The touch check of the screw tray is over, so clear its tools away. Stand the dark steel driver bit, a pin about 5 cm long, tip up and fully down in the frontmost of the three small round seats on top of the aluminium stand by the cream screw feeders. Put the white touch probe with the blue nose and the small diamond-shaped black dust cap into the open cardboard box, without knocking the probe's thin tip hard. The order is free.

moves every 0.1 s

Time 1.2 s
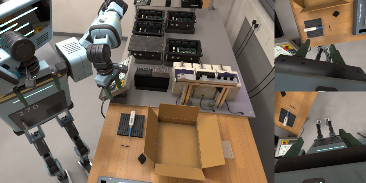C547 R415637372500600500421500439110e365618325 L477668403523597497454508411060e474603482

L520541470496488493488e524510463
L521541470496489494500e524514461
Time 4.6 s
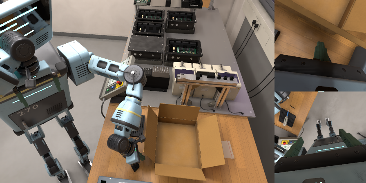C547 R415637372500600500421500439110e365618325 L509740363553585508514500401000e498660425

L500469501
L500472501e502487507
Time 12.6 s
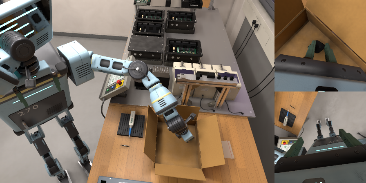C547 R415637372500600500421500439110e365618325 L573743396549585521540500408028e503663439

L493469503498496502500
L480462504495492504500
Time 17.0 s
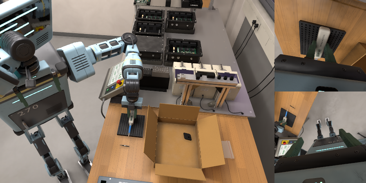C547 R415637373500600500421500439110e365618325 L493735424498598482599500488025e487669509

L500468500
L500481500
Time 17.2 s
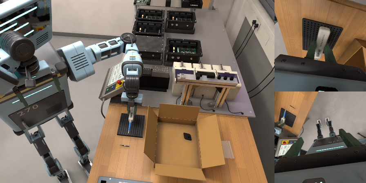C547 R415637373500600500421500439110e365618325 L493728424498598482599500488025e486669510

hold
L500500500
hold
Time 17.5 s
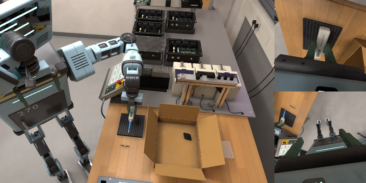C547 R415637372500600500421500439110e365618325 L493728424497598483599500488025e486669510

L501498499
L504487496
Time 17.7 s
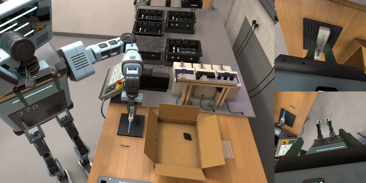C547 R415637372500600500421500439110e365618325 L493728424498598483599500488025e486669510

L507474491
L511464486
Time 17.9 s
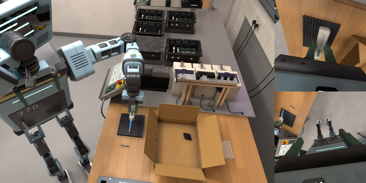C547 R415637373500600500421500439110e365618325 L495722422498598483599500488025e488668508

L516459483
L522460481
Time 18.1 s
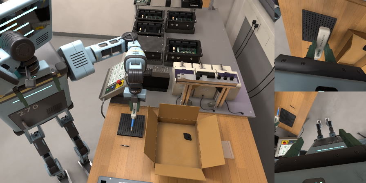C547 R415637373500600500421500439110e365618325 L498713418498598483599500488025e491663504

L528465478
L534476475e515476472
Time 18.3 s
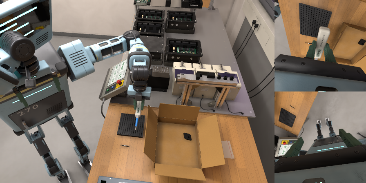C547 R415637373500600500421500439110e365618325 L504705413497598483599501488025e494657499

L539487473e515481468
L542500474
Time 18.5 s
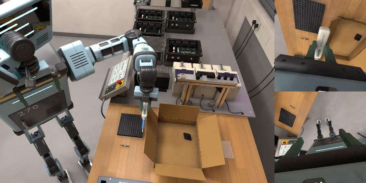C547 R415637372500600500421500439110e366618325 L513702407497599483599501488025e497653492

L543510475
L542520479
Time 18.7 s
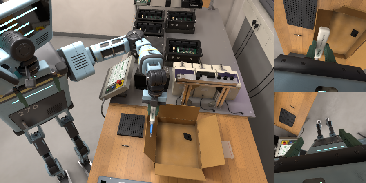C547 R415637372500600500421500439110e365618325 L522704402497599483599501488025e499650484

L540527481
L538531483
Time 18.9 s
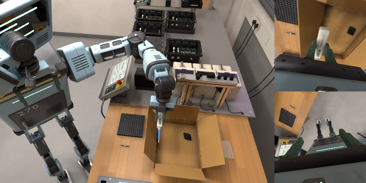C547 R415637372500600500421500439110e365618325 L531710397497598483599501488025e501649477

L535534485
L533538487
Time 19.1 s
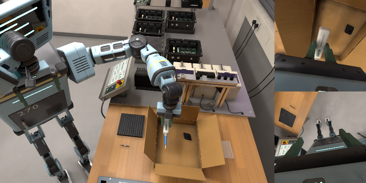C547 R415637372500600500421500439110e365618325 L539717393497598483599501488025e503650469

L531541489e504508465
L529543492e503509462
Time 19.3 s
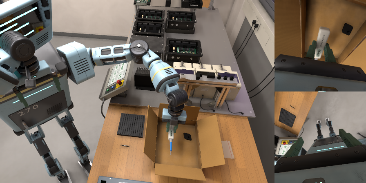C547 R415637373500600500421500439110e365618325 L546726391497598483599501488025e504652461

L526542495e502515464
L519537498e500517473
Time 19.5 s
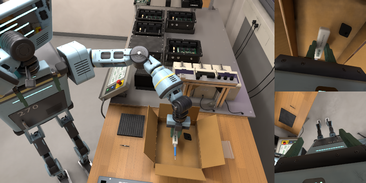C547 R415637372500600500421500439110e365618325 L551735389497598483599501488025e504655452

L512530501e500515482
L506521502e500511490
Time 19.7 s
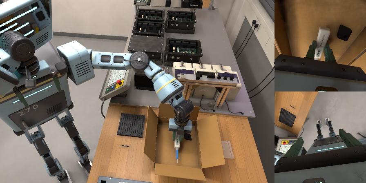C547 R415637372500600500421500439110e365618325 L554742389497598483599501488025e504658448

L502514502
L501505501
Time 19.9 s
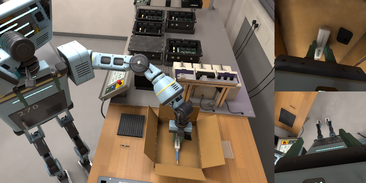C547 R415637372500600500421500439110e365618325 L555745389498598483599500488025e504660447

hold
hold
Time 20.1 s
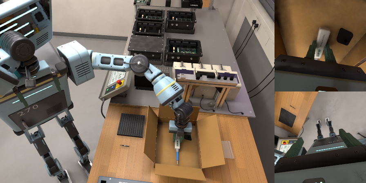C547 R415637372500600500421500439110e365618325 L555745389498598482599500488025e504660447

L500501500500500500517
hold
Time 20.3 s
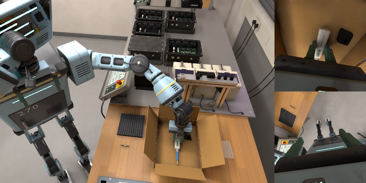C547 R415637372500600500421500439110e365618325 L555745389498598482599500488030e504660447

hold
hold
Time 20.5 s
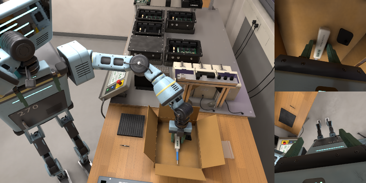C547 R415637372500600500421500439110e365618325 L555746389498598482599500488042e504660447

L499497501
L497484501501502499500
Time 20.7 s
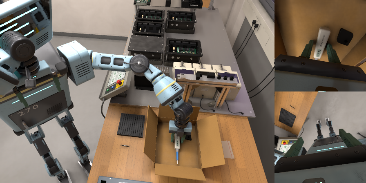C547 R415637372500600500421500439110e365618325 L555745389498598483599500488042e504660447

L495470502502505498500
L489463502504509495500
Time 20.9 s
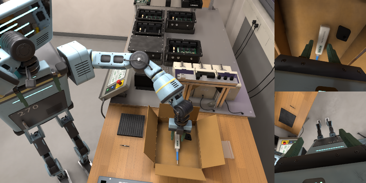C547 R415637372500600500421500439110e365618325 L554739390499599484599499484042e504655450

L484463503506513493503
L481464504507516492500
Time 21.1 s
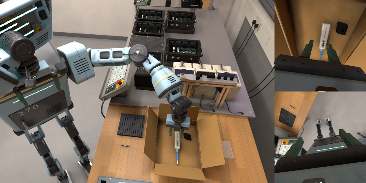C547 R415637373500600500421500439110e365618325 L550730390503599488596494474045e503648453

L480465504507516492493
L478467503507516492500
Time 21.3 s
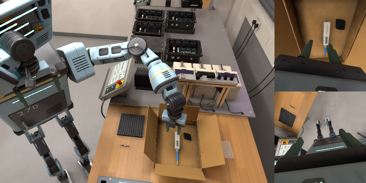C547 R415637372500600500421500439110e365618325 L546723391508599492592489462043e502641457

L476468502507515492493
L474470501507515492500e493480511
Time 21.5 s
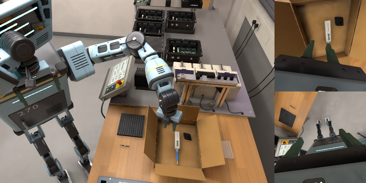C547 R415637373500600500421500439110e365618325 L540715392514599496586486451036e500636459

L471472500507516493497
L469476499507516493500
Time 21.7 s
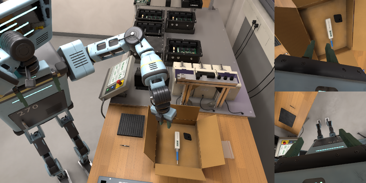C547 R415637373500600500421500439110e365618325 L534709392520598499578483440033e498632462

L467480498507515492500
L464486497507515492500
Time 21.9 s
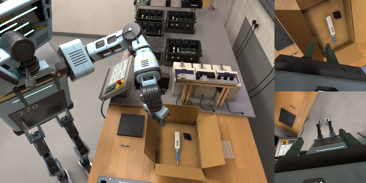C547 R415637372500600500421500439110e365618325 L527704391526596501569482430033e496627463

L462491496507516492495
L462498495507516493500
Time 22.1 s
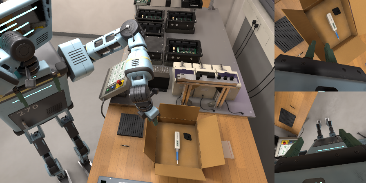C547 R415637372500600500421500439110e365618325 L518702391533594503559482421028e494623461

L463504494507515493500
L464511494506515492500e497496480
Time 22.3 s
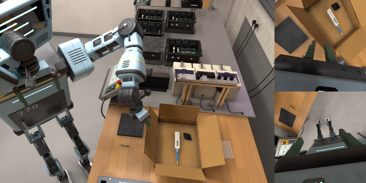C547 R415637373500600500421500439110e365618325 L510703389539592503548483414028e493620458

L465516493506516492500e502506478
L467521493507516493500e506514475
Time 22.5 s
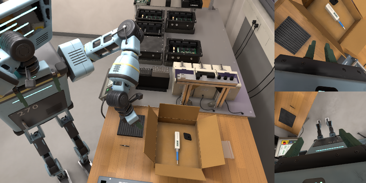C547 R415637372500600500421500439110e365618325 L502706388545589502536484408028e493621453

L470523492507515493503e507519471
L472526492506515492500e507524468
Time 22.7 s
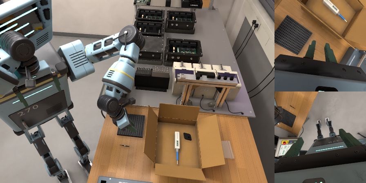C547 R415637373500600500421500439110e366618325 L495712386550586502524488404029e495625446

L473528492506516492497e507527468
L475530494506516492500e505531466
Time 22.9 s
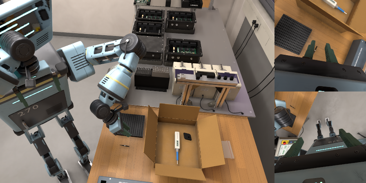C547 R415637372500600500421500439110e365618325 L489718385556583499511491401030e496631439

L478531495506515492500e503533468
L483528496505513494500e501532474
